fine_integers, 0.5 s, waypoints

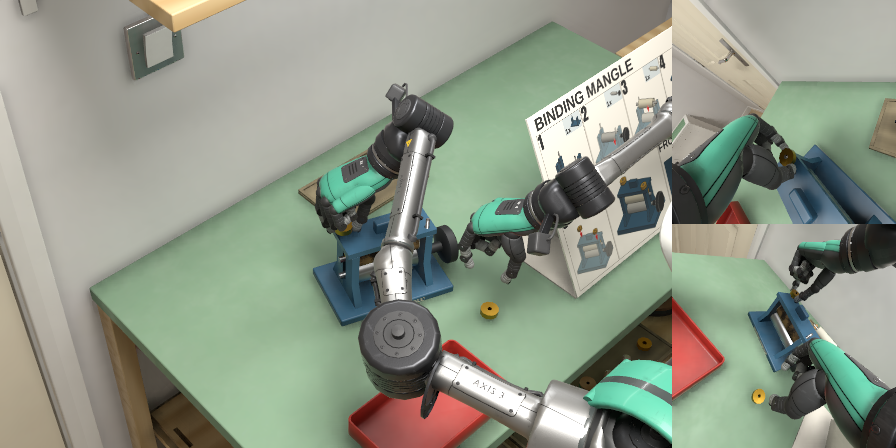R 454 23 923, 0 0 -100, 96 29 0, 26, tips 15 18 125, 16 75 126, 6 44 74, -10 40 66, -21 39 59. L 640 138 953, 0 -1 -100, -58 -81 1, 11, tips 14 -29 125, 16 -65 126, 7 -45 63, -10 -42 56, -22 -42 51. Base. Camera -108 850 1967, 52 -49 -70, -68 -74 1
45400,2346,92334,-18671,-25245,-52,2612,1488,1841,12459,1559,7529,12582,604,4376,7396,-960,3993,6601,-2141,3927,5937,63955,13849,95333,29833,-9620,-3,1131,1434,-2860,12466,1560,-6496,12562,673,-4487,6253,-1008,-4196,5621,-2197,-4177,5076,0,0,0

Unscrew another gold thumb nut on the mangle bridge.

45388,2344,92345,-18667,-25244,-59,2616,1499,1884,12459,1557,7517,12579,603,4394,7361,-963,4023,6528,-2096,3925,5921,63972,13855,95368,31282,-2798,-21,0,1601,-3984,12187,1648,-5415,12280,674,-4491,6246,-1057,-4147,5695,-2161,-4179,5061,5,0,-1
